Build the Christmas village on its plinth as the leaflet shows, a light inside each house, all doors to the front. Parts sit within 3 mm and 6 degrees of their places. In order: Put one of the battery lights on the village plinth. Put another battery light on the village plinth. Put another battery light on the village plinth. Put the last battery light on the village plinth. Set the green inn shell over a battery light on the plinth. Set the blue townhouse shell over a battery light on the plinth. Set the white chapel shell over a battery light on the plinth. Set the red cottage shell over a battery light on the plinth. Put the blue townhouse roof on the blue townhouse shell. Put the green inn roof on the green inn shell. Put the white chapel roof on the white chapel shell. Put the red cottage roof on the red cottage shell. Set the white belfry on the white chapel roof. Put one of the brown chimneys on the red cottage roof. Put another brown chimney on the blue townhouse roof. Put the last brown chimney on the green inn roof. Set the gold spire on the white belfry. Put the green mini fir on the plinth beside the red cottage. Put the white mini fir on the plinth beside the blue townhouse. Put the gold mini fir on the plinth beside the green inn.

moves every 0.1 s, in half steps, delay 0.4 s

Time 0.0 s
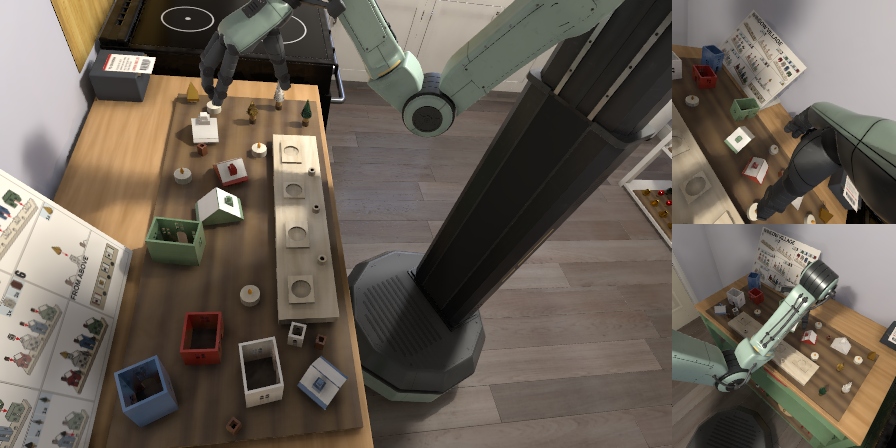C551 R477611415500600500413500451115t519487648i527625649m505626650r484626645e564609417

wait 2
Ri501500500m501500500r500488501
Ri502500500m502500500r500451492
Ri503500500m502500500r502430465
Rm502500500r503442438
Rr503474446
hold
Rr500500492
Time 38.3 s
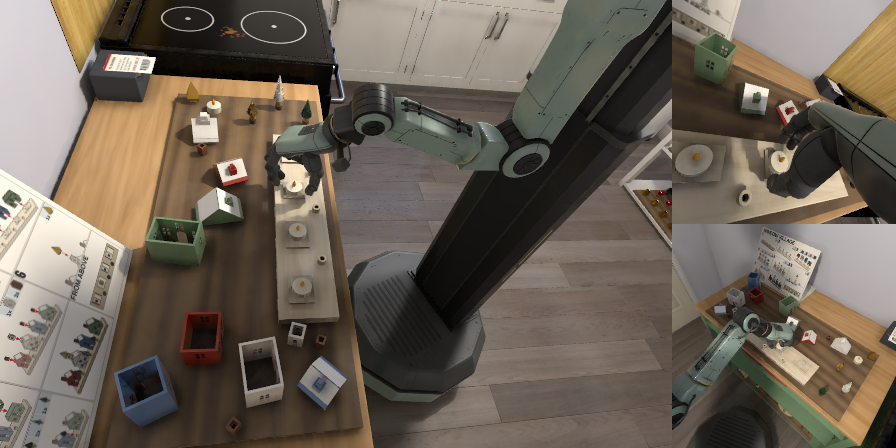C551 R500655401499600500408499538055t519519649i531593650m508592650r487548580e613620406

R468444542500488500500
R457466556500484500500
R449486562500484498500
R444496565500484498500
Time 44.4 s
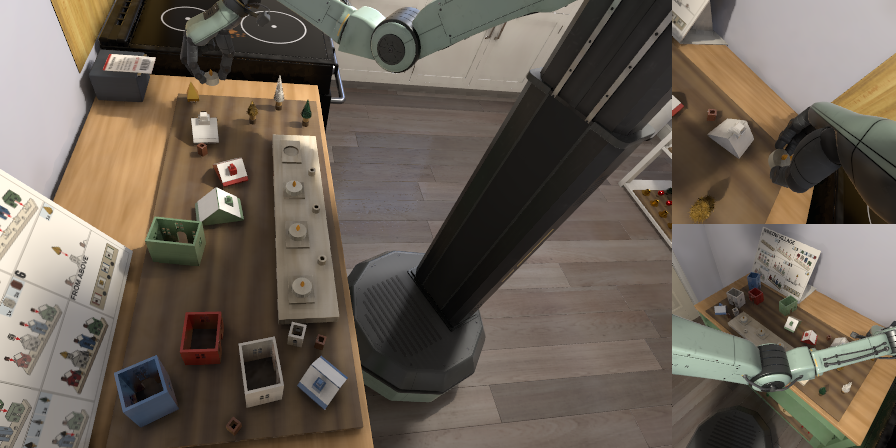C551 R447639471499600500404499473028t519532649i531578650m508579649r486551568e549593440

R563508449498506498500
R567508450498506498500
R569506448498506500500
R572504447498506500500
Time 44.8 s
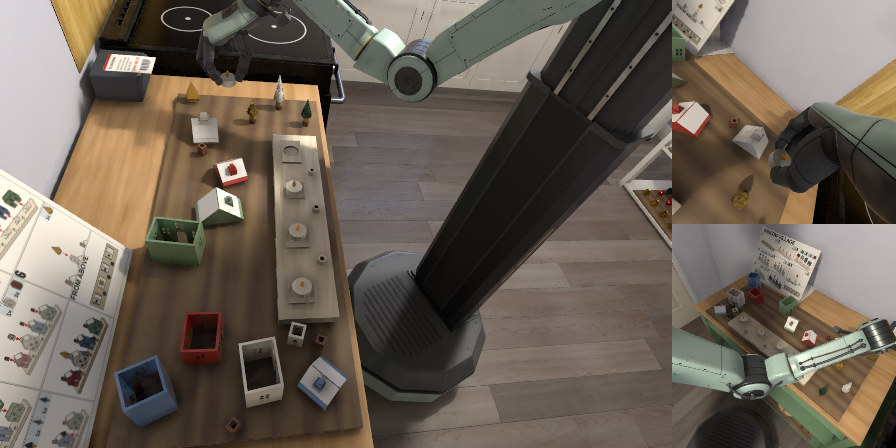C551 R460636460499600500403499477028t519532649i531578650m508579649r486552568e561604432

R570502446498506498500
R567504450498506498500
R564506451500506498500
R564510451500506498500
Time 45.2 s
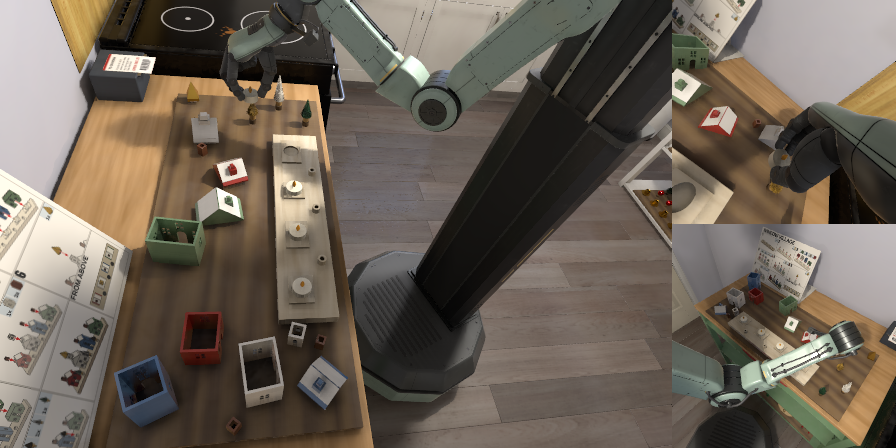C551 R475637449499600500402499482028t519532649i531578650m508579649r486552568e575613422

R559520456498504498500
R547540466498504498500
R530554478
R515558489
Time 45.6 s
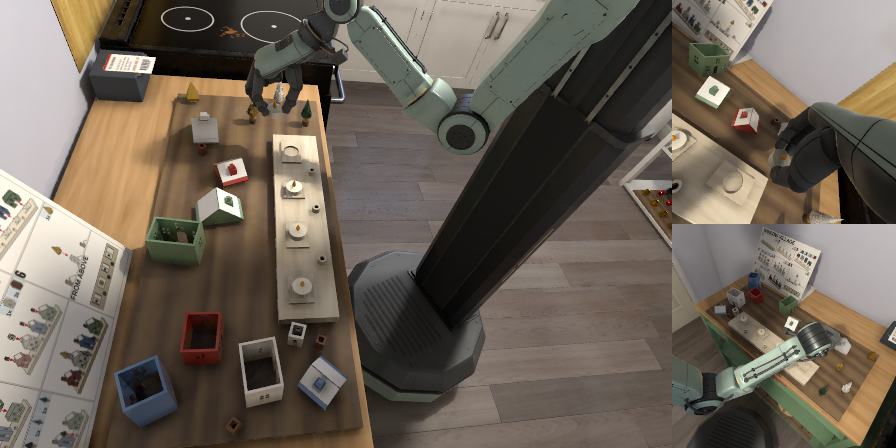C551 R490638438499600500401499487028t519532649i531578650m508579649r486552568e590618414

R503552495
R500540498
R500528500
R502520498
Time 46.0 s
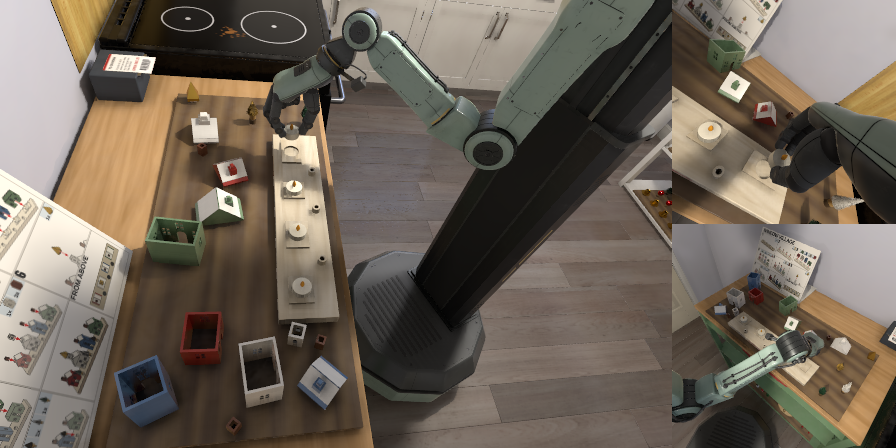C551 R497649433500600500401500489028t519532649i531578650m508579649r486552568e601620408

R502512498
hold
hold
hold
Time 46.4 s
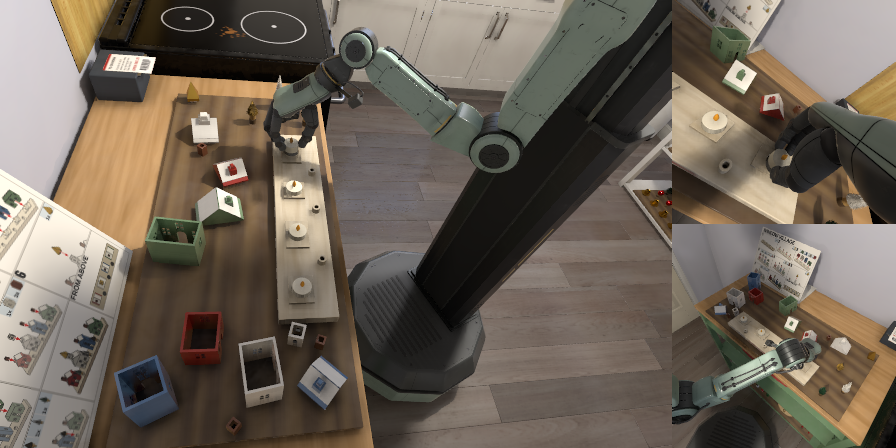C551 R497656432500600500401500489028t519532649i531578650m508579649r486552568e603620407

hold
R500500502
R500502502
hold
R500502500
R500502500
R500502500
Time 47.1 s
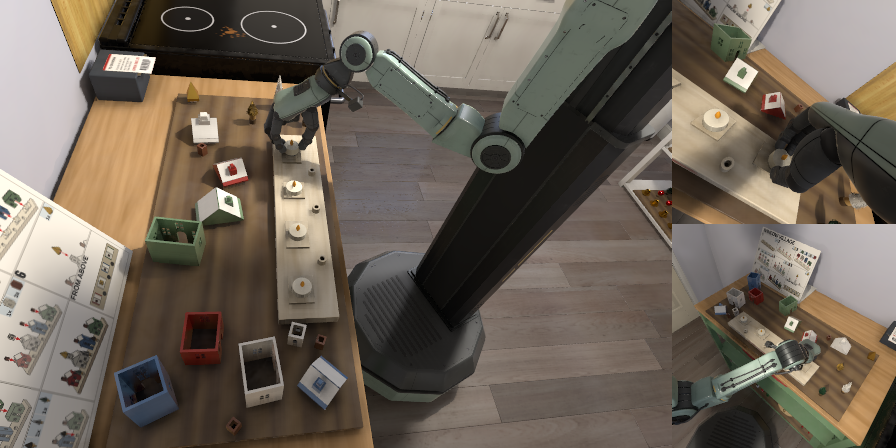C551 R497657432500600500401500489028t519532649i531578650m508579649r486552568e603620407

R500502500
R500504500
hold
R500502500
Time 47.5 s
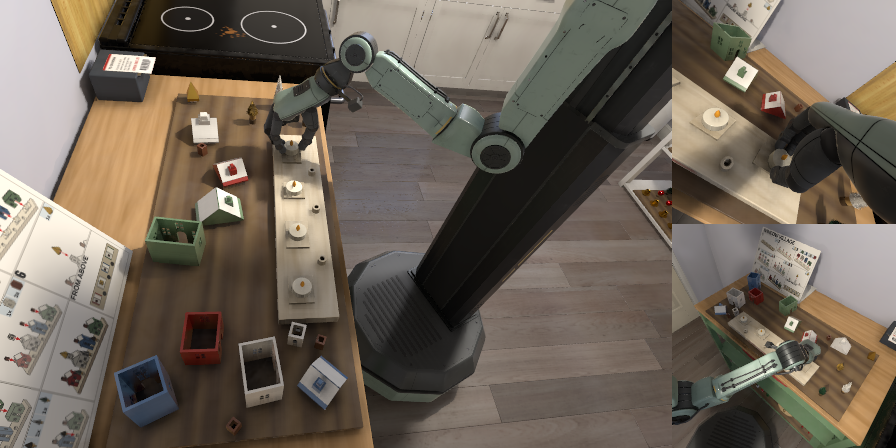C551 R497657432500600500401500489028t519532649i531578650m508579649r486552568e603620407

R500504500
R500504500
R500504500
hold
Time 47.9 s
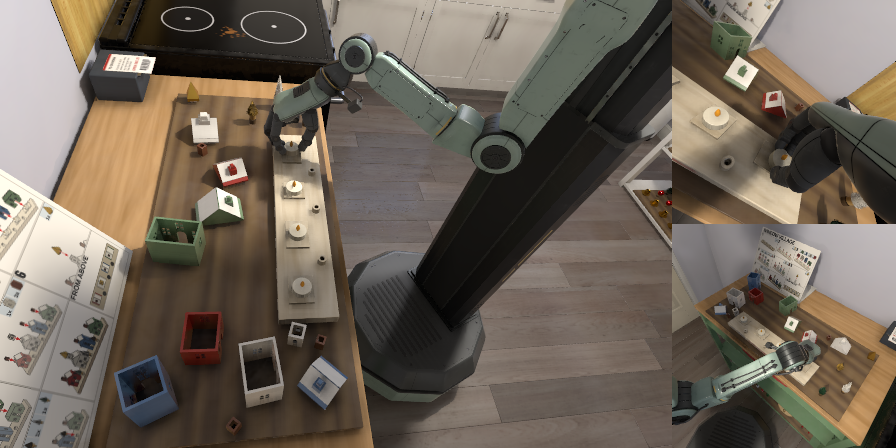C551 R497658432500600500401500489028t519532649i531578650m508579649r486552568e603620407

R500500500
hold
hold
hold
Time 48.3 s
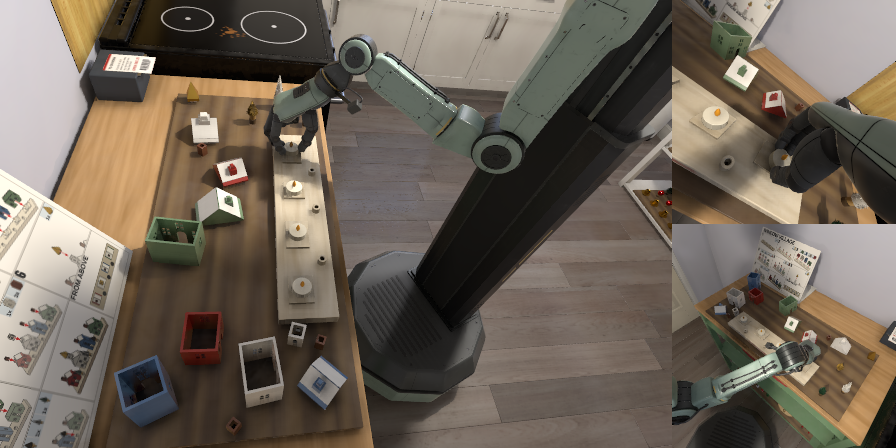C551 R497658432500600500401500489028t519532649i531578650m508579649r486552568e604620407

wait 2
Rt500508498i500496499m499497499
Rt500502500i500499500m500499500
Rt500499500i500501500m500501500
hold
Rt500499500i500501500m500501500
Ri500501500m500501500
Rt500497500i500504500m500504500
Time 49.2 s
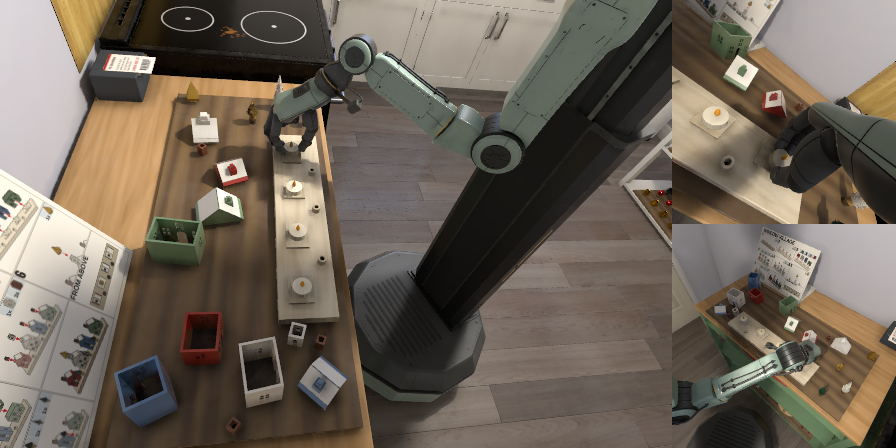C551 R497658433500600500401500489030t519530649i531578650m508579650r486552568e603620407

Rt501494500i500509500m500509500r500498504
Rt501491500i500511500m500510500r500499506
Rt500490500i500511500m500510500r500499506
Rt500490500i499510500m500510500r500499507
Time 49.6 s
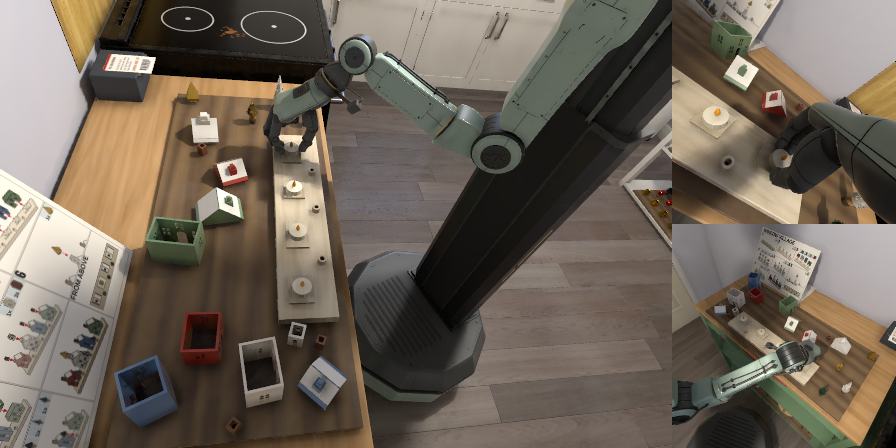C551 R497658432500600500401500489033t519529649i531580650m508582650r486552568e603620407

Rt500490500i499510500m500510500
Rt500491500i500509500m500509500r500499504
hold
hold
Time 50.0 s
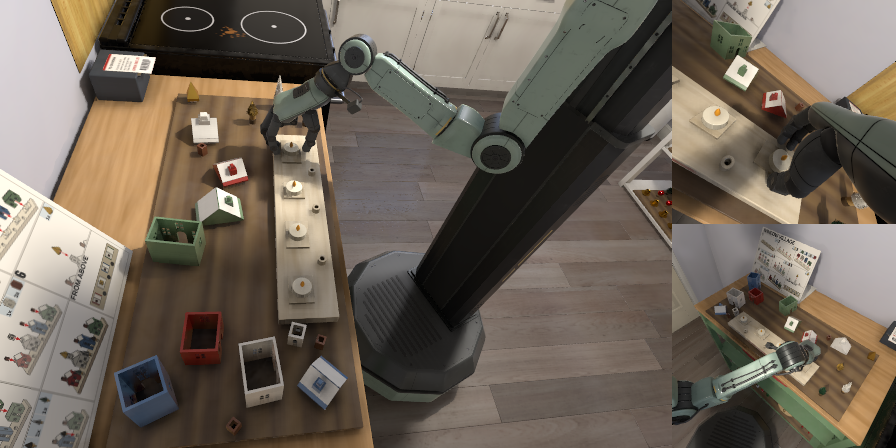C551 R497658432500600500401500489058t519517649i531594650m508595650r487550575e603620407

Rr500500501
R500498500
R500492500
R500482500
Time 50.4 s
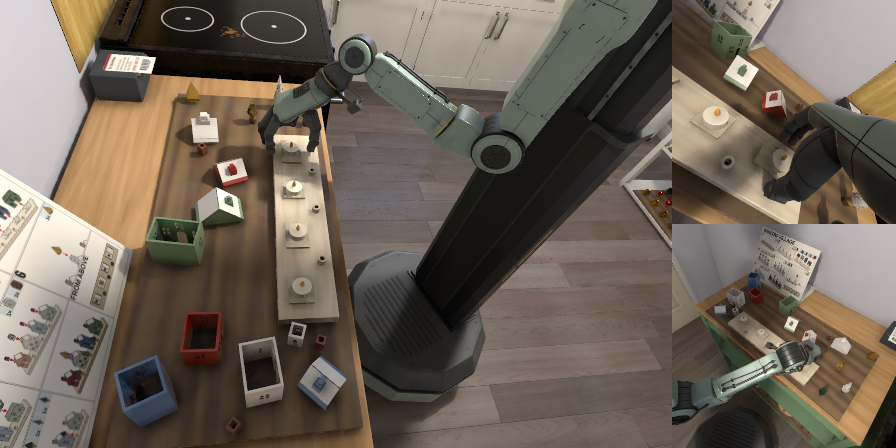C551 R497658432500600500401500489076t519509649i531603650m508604650r487549579e603620407

R502470500
R502460500
R502446500
R499438496500496500500
R488438483502488502500
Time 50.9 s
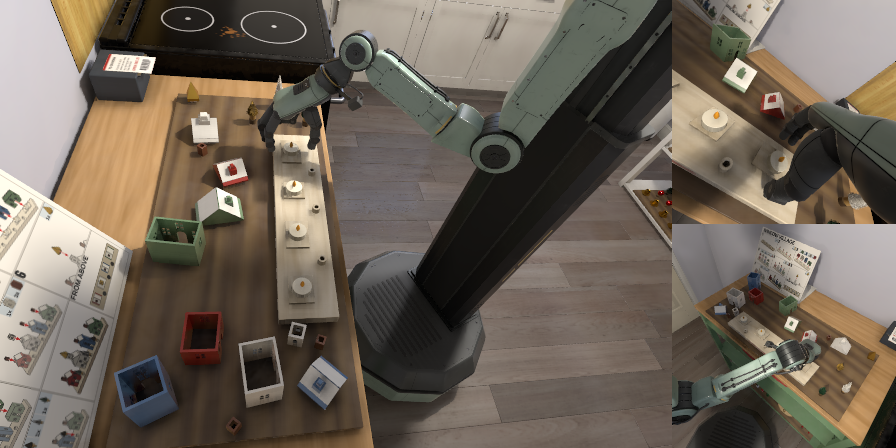C551 R497654432500600500401500489076t519508649i531603650m508604650r487549580e603620407

R475446468502482502500
R469466454502478502500
R467482447503474503500
R469492448503472503500
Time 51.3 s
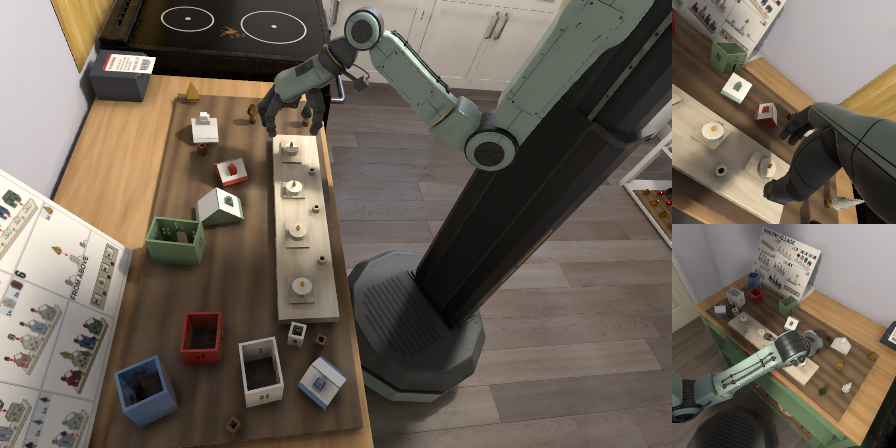C551 R497641431498600501401499485076t519508649i531603650m508604650r487549580e599620409

R471496448503472505500
R470496450503474505500
R470496452503474505500
R467494454503472505500
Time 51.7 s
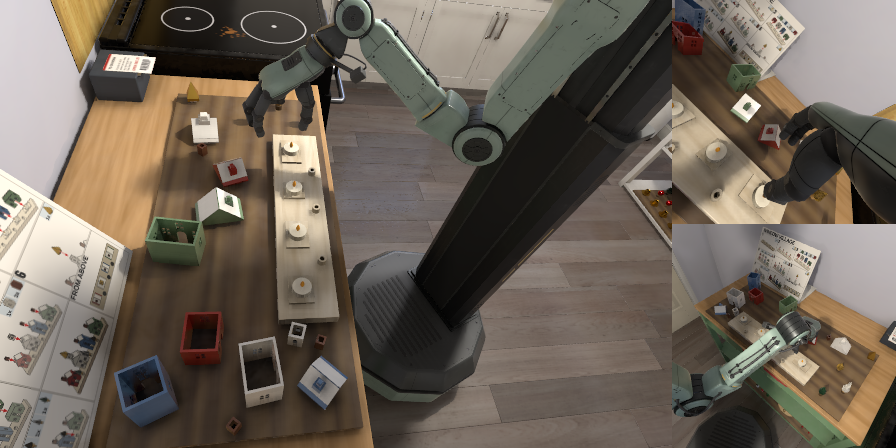C551 R490636420496600503406498466076t519508649i531603650m508604650r487549580e591619410

R467494456501472504500
R467498454501474504500
R468502450503474505500
R466500449503474505500
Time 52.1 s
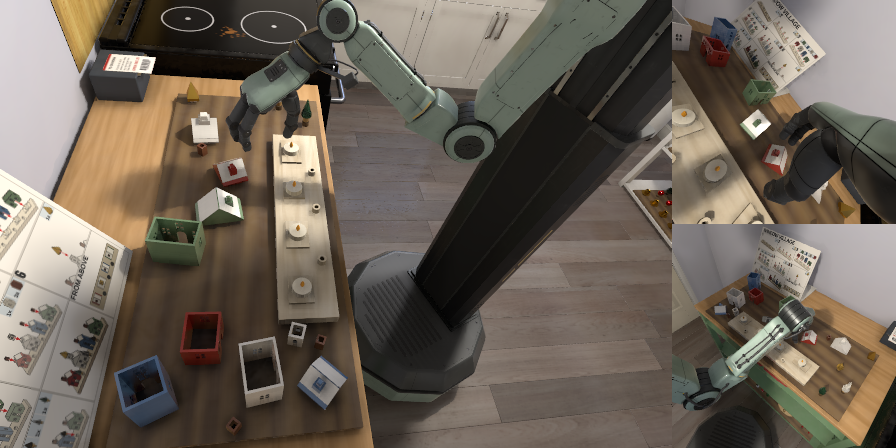C551 R483635409492600505415496447076t519508649i531603650m508604650r487549580e585617410

R466498449503474505500
R468494452503472505500
R470492452503472505500
R468496452503474505500
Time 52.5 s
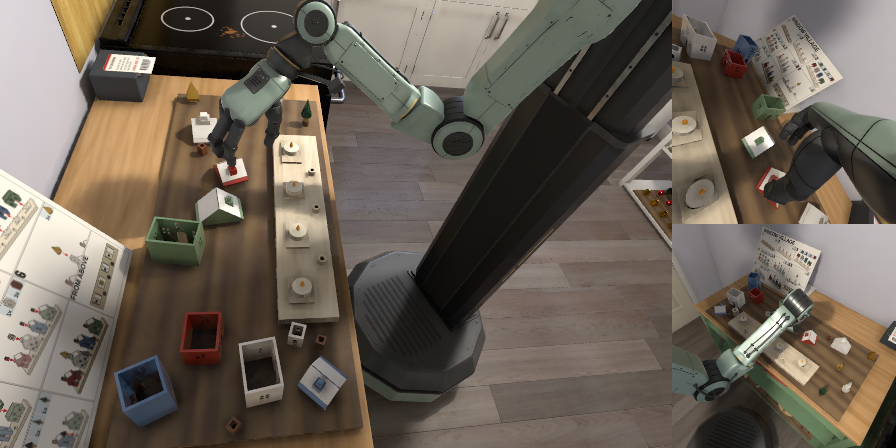C551 R475635399488599505428495431076t519508649i531603650m508604650r487549580e577615409

R468500452503474505500
R466498451501472504500
R466498451501472504500
R466496451503474505500
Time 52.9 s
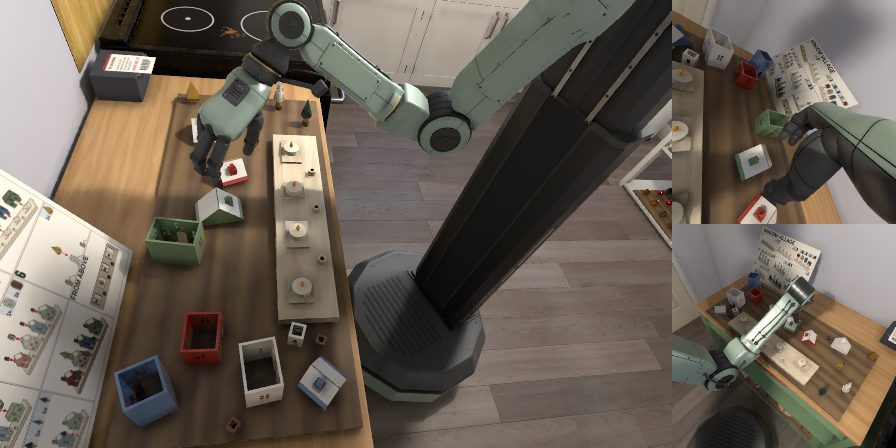C551 R468634388484599506444496417076t519508649i531603650m508604650r487549580e568612407

R468494450503474505500
R472496451503474505500
R474500453503474505500
R470500452503472505500
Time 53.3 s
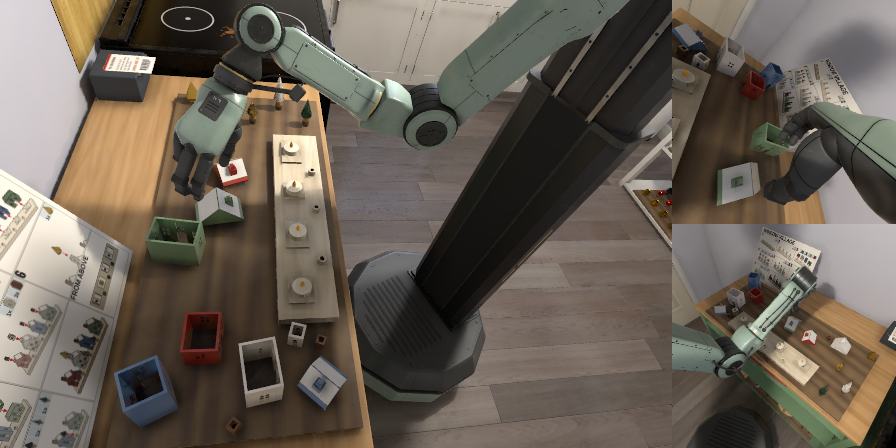C551 R460634377480598504463497407076t519508649i531603650m508604650r487549580e558607405

R469506454503474505500
R474530459502478502500
R480552469502484502500
R489562483502492502500
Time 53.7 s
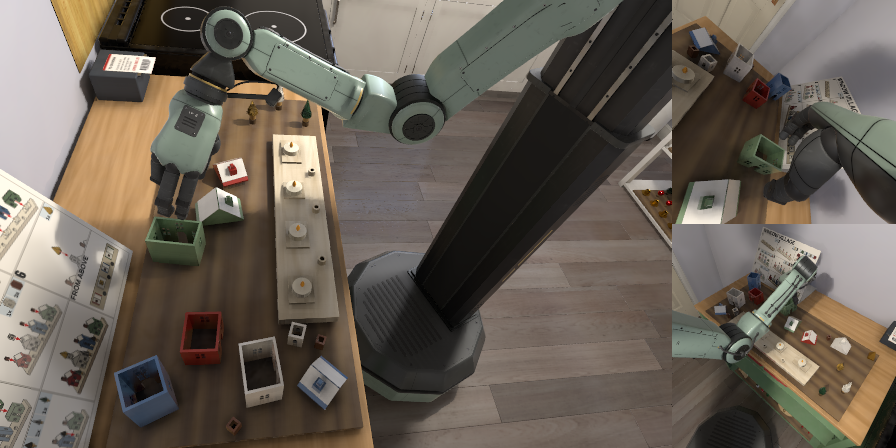C551 R453634366476597503483499401076t519508649i531603650m508604650r487549580e549601401

R497560493500498502500
R500552500
R500540502
R500526502
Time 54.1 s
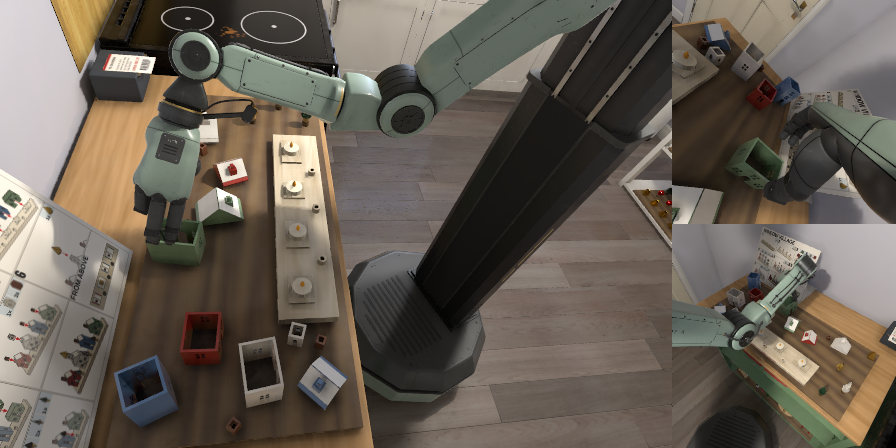C551 R448643359475597501496500400076t519508649i531603650m508604650r487549580e544597398

R500514502
R500506502
hold
hold
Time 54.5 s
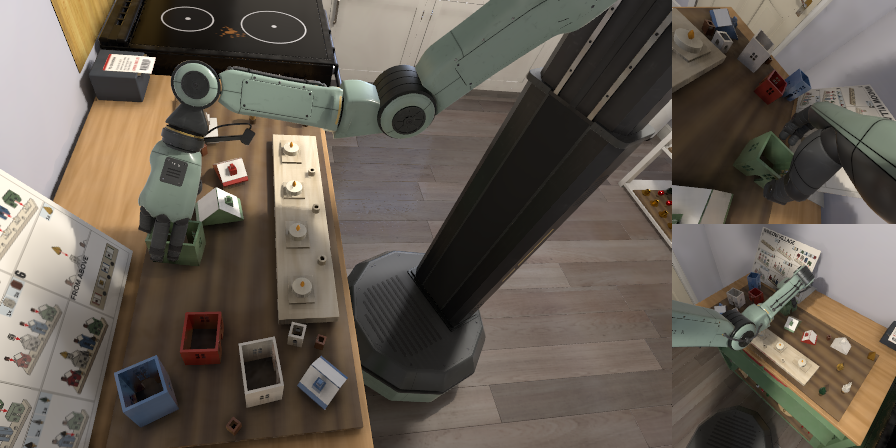C551 R448653358475597501496500400076t519508649i531603650m508604650r487549580e544597398

R502502500500498500500t500501500i500499500m500498500
R504506501t500504500i500496500m500495500
R504504501
Ri500496500m500495500
Rt500503500i500496500m500495500
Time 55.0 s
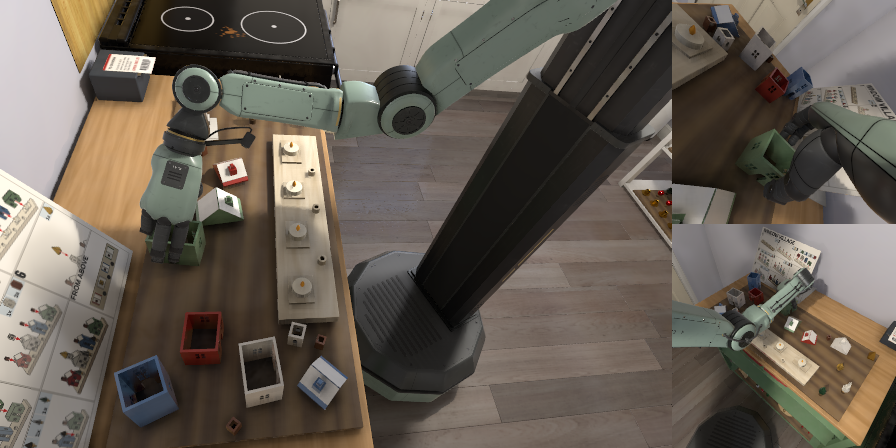C551 R448653359474597501496500400076t519508649i531603650m508604650r487549580e544597398

Rt500503500i500495500m500495500
Rt500504500i500495500m500495500
Rt500504500i500495500m500495500
Rt500504500i500494500m500495500
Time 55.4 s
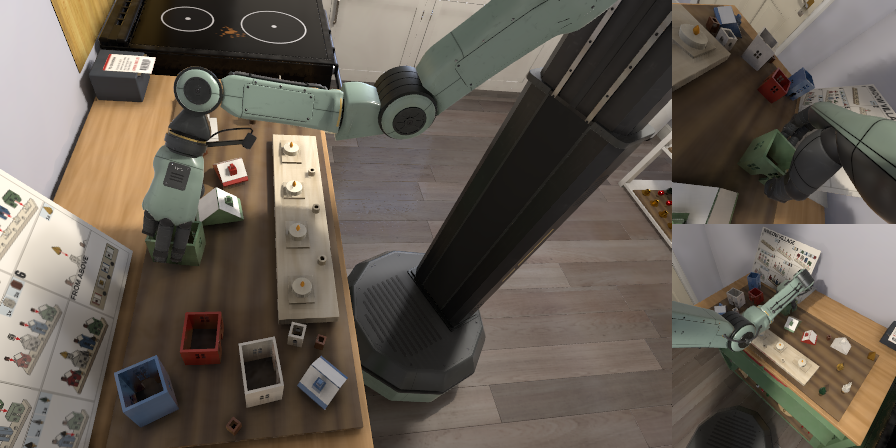C551 R449654359474597501497500400067t519512649i531598650m508598650r487549580e545598398

Rt500504500i500494500m500499500
Rt500504500i500499500m500501500
Rt500503499i500498499m500499499
Rt501506499i499496499m500496499r500500498
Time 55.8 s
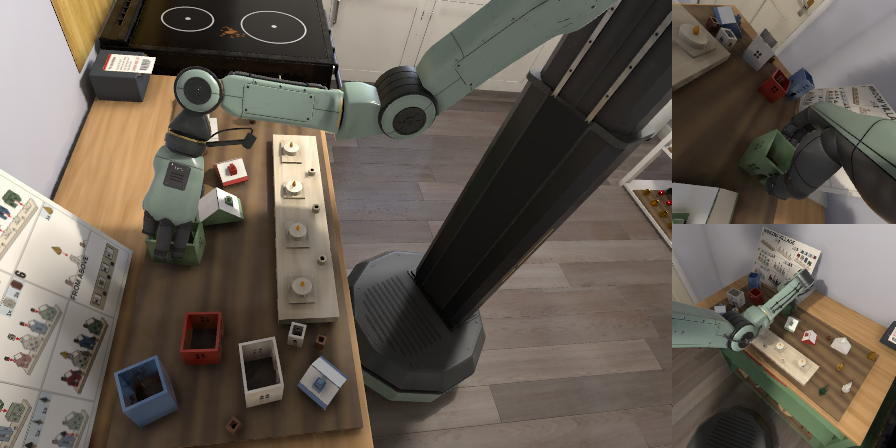C551 R449654359474597501497500400056t519517649i531592650m508592650r487549580e545598398

Rt501510499i499493499m500494499r500500496
hold
Rt501511499i499493499m500495499r500500496
Rr500500497
R500494502r500500497
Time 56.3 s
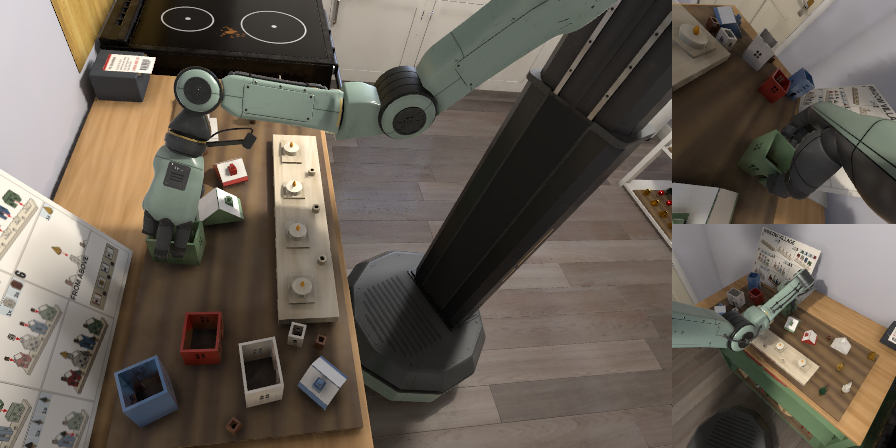C551 R449654359474597501497500400053t519518649i531590650m508590649r487549579e545598398

R500488502r500501497
R500478502
R500468502t500511499i500494499r500501497
R498456500
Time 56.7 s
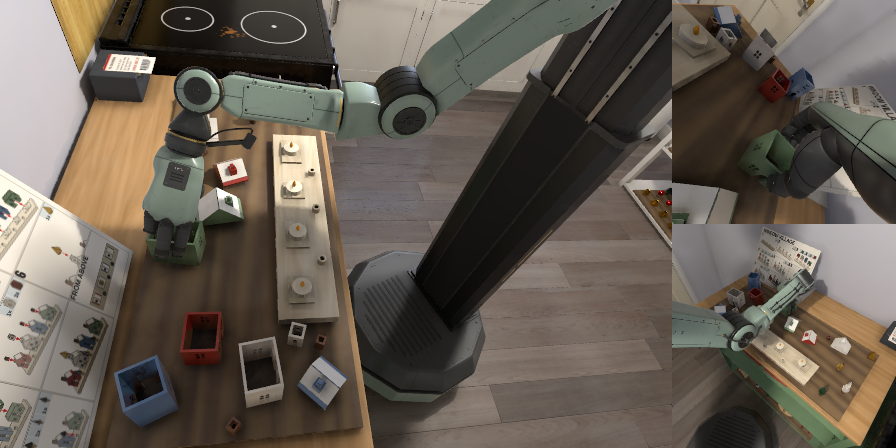C551 R449654359474597501497500400052t520519649i531589650m508590650r487549574e545598398

R498446498r500501497
R500434498
R504428501500502500500
R511432513500508500500
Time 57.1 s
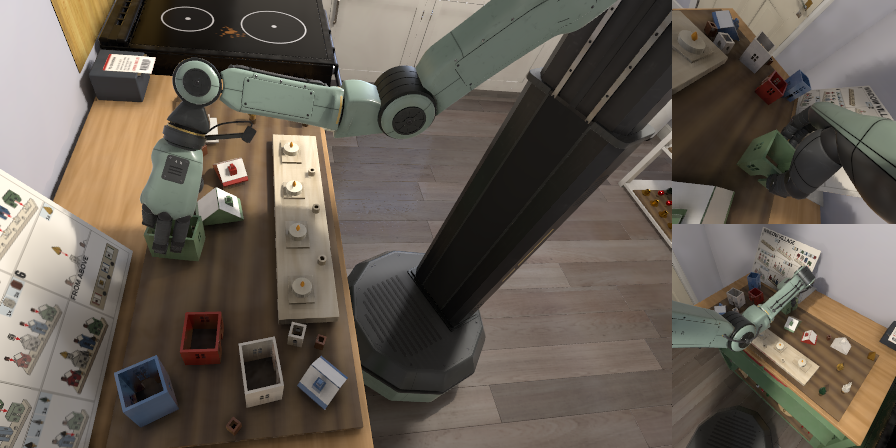C551 R449649359474597501497500400052t519519649i531589650m508589650r487550570e544597398

R519444527500514498500
R525468536500520498500
R528490541500522500500
R528502541500524500500
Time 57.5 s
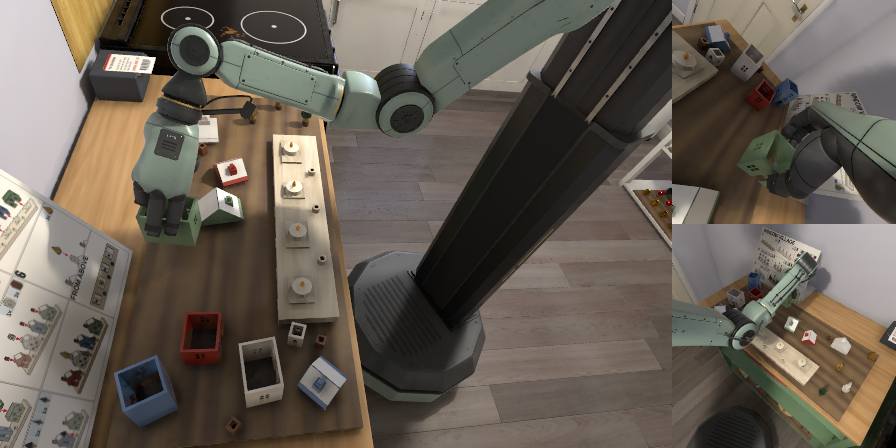C551 R449634359474596501495500400052t519519649i531589650m508590650r487551568e544597399

R526500539500524500500
R528500539500524498500
R530500540500524498500
R530498540500524500500
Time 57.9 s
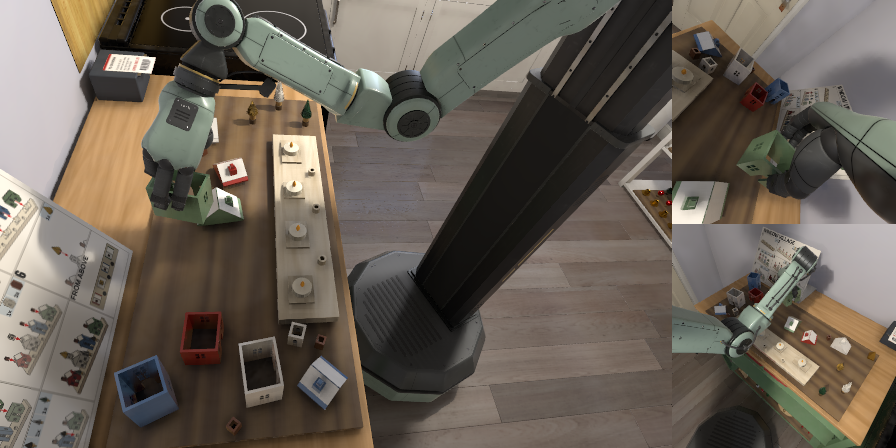C551 R455628368474597505480500402052t519519649i531589650m508589650r487551568e552603402

R530500540500524500500
R528500541502524500500
R528500541502524498500
R526500541500524498500
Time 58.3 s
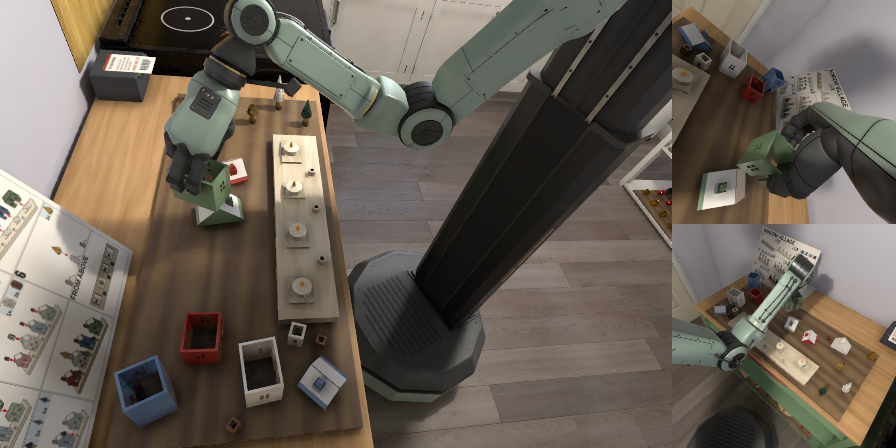C551 R461628377476597509462499408052t519519649i531589650m508590650r487551568e561608404

R523500542500524500500
R527500543500524500500
R531500542502524500500
R530500540502524500500
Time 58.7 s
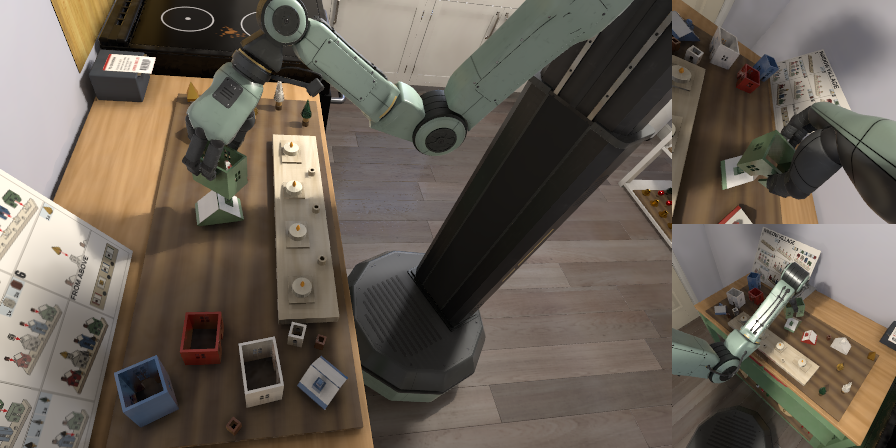C551 R467628386478597514445500416052t519519649i531589650m508589650r487551568e569612406

R528500539500524498500
R527500543500524498500t502511499r500501499
R525500545502524500500
R527502543502524500500
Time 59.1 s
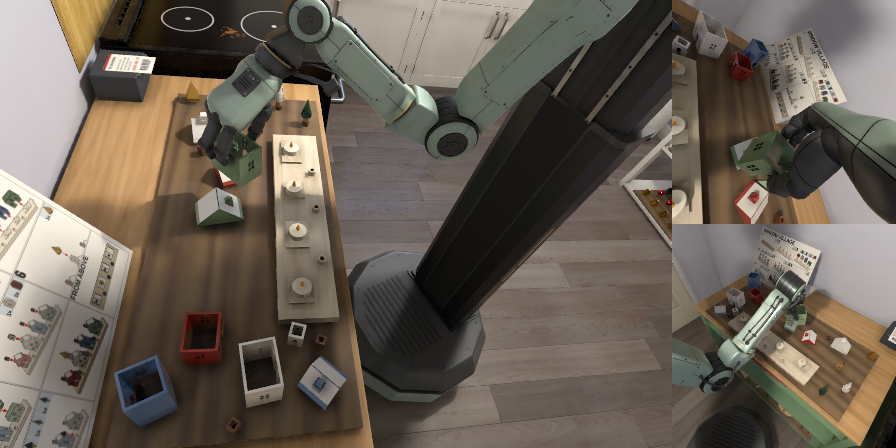C551 R473629396481597517431499428052t519519649i531589650m508589650r487551568e577615407

R528500541500524500500
R526500541500524498500
R526498539502524498500
R528500539502524500500
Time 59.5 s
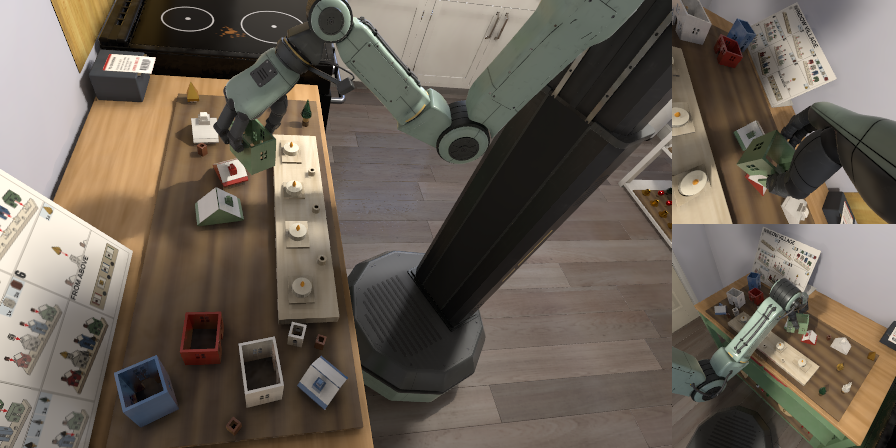C551 R479629406485597521418499442052t520519649i531589650m508589650r487552567e584617408

R530500542500524500500
R529498544500524498500
R526496547502524498500
R527502545502524500500
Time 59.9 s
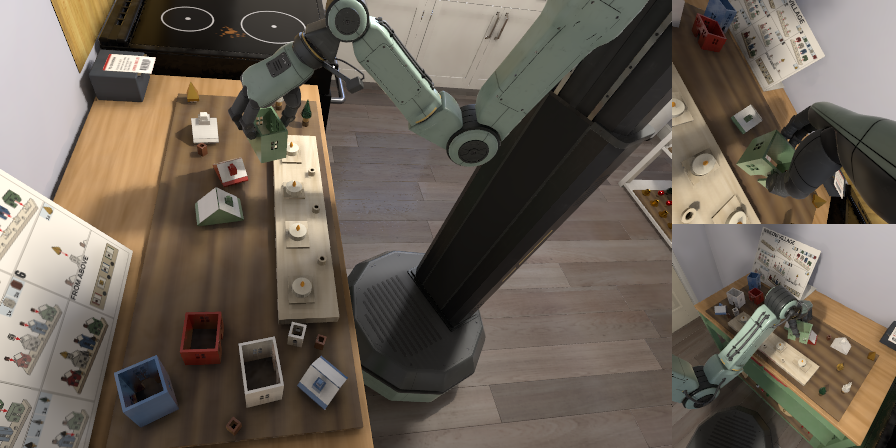C551 R486629415489597523409500458052t520519649i531589650m508589650r487552567e590618408

R526508541500524500500
R521526534500520500500
R515546526502514498500
R509552514
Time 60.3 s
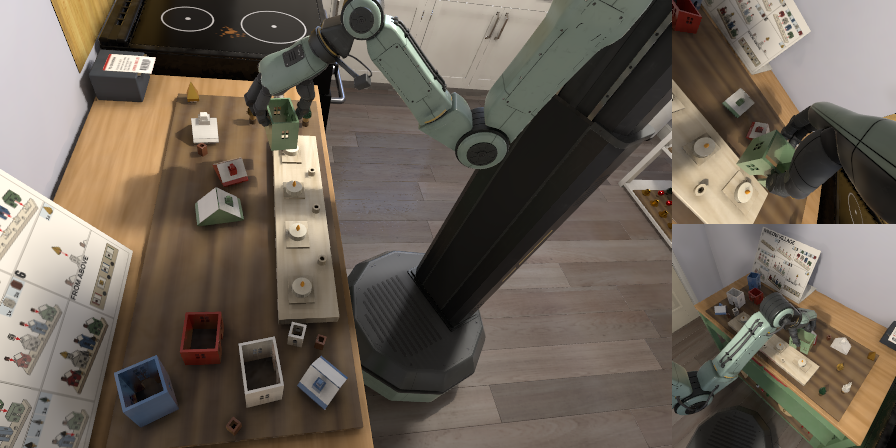C551 R492629425494597525403500476052t520519649i531589650m508589650r487552567e595619408

R503550503
R500542498t500511498
R501534496500500502500
R500522498
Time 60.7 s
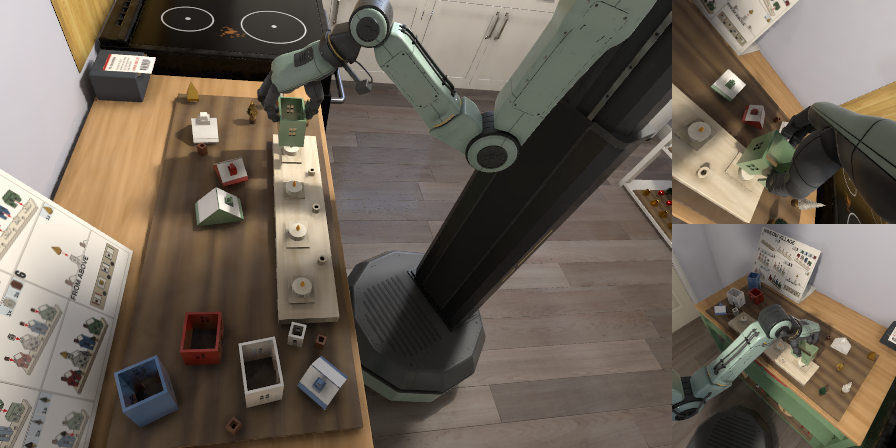C551 R496636432497597525401500489052t520519649i531589650m508589650r487552567e602620407

R502514498
hold
hold
hold
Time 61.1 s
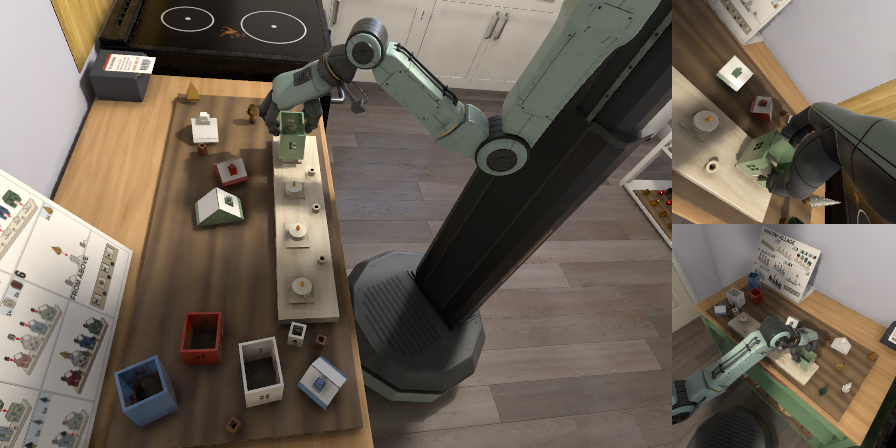C551 R496645432497597525401500489052t520519648i531589650m508589650r487552567e605620406

hold
hold
R502500502
R502502502502500500500
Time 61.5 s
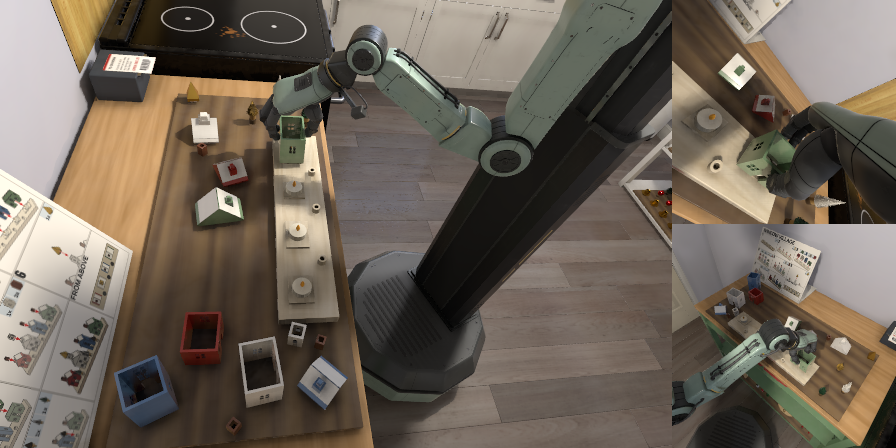C551 R497646431497597525401500489052t520519648i531589650m508589650r487552567e606620406

R502502502
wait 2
R500500500502500500500
hold
R502500500
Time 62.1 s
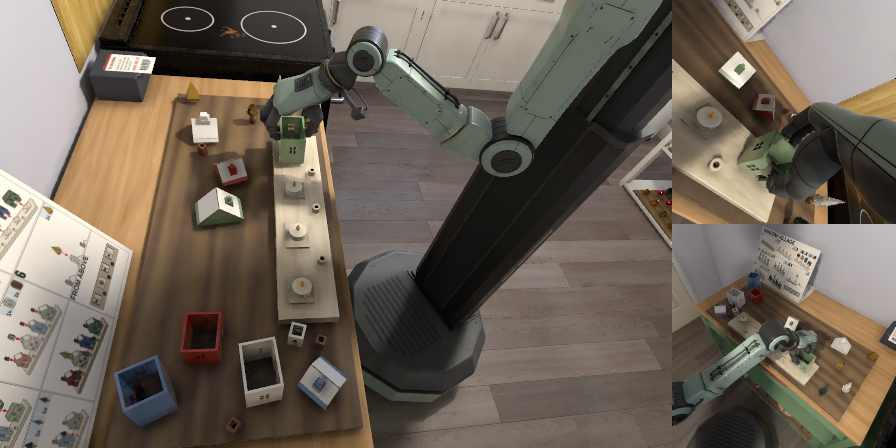C551 R497647432497596526401499489052t520519648i531589650m508589650r487552567e607620405

hold
hold
hold
hold
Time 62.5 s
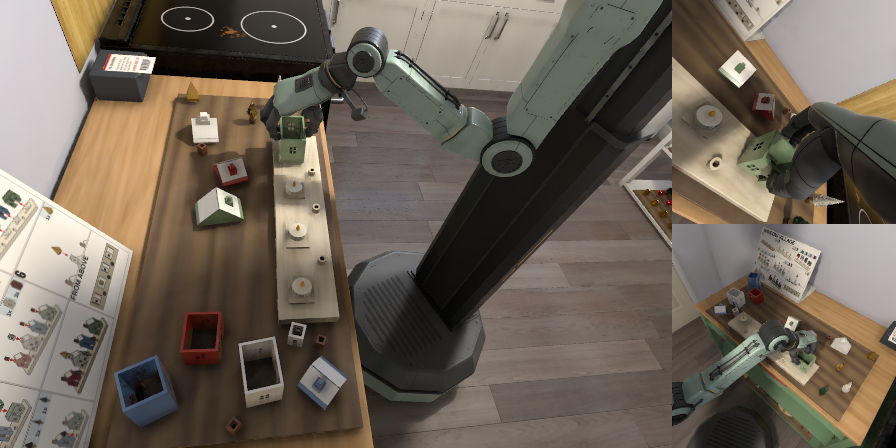C551 R497647432496596527401499489052t520519648i531589650m508589650r487552567e607620405

R500500498
hold
R500502498
hold
R500502500
R500502500
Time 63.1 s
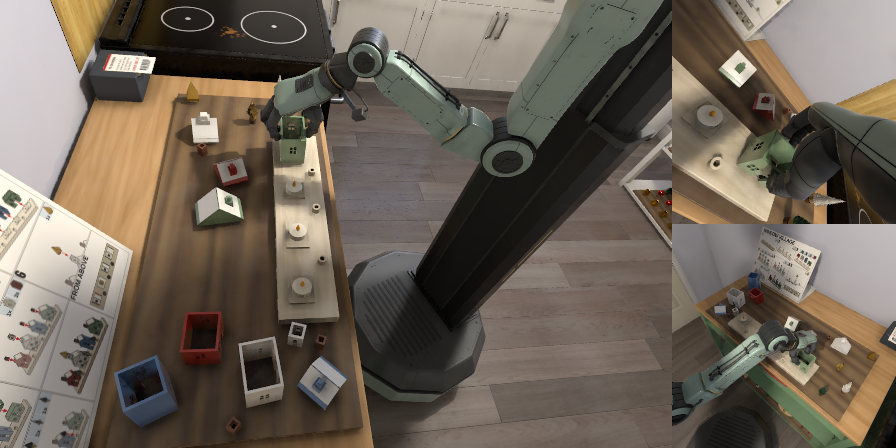C551 R497647432496596527401499489052t520519648i531589650m508589650r487552567e607620405

hold
R500500500
R500502500
R500504500
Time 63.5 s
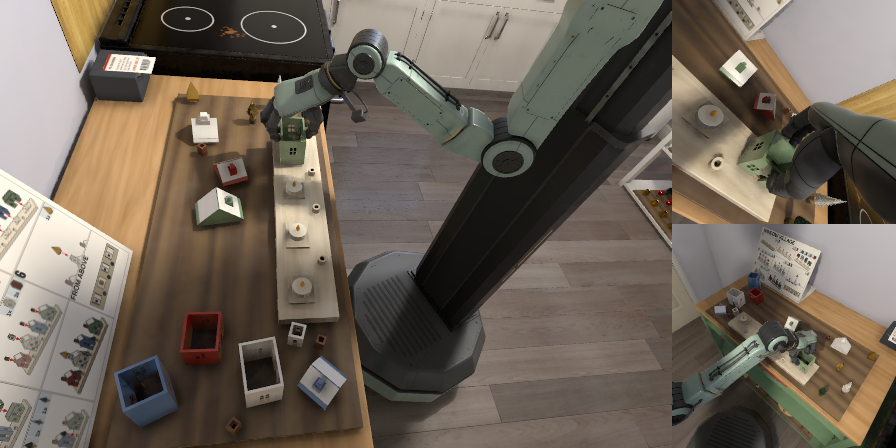C551 R497648432496596527401499489052t520519648i531589650m508589650r487552567e607620405

hold
Rt499511499
R500502500
hold
R500498500
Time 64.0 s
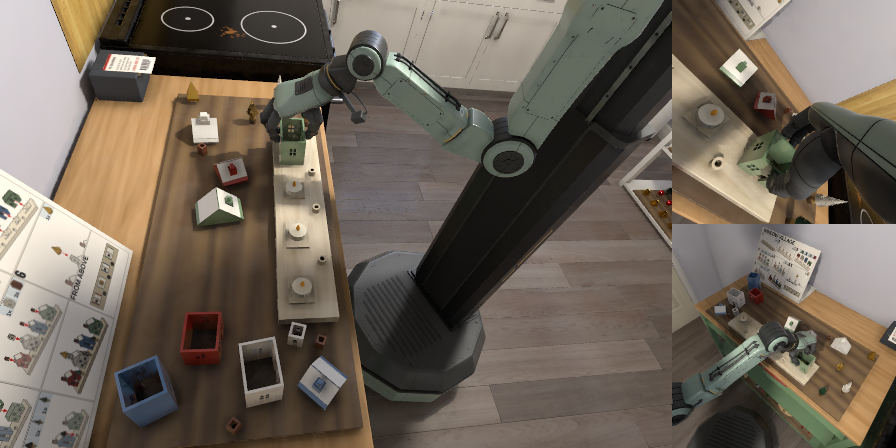C551 R497649432496596527401499489052t519519648i531589650m508589650r487552567e608620405

hold
R500500500
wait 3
Rt501510499
Rt500504500i500498500m500498500
Rt500499500i500501500m500501500
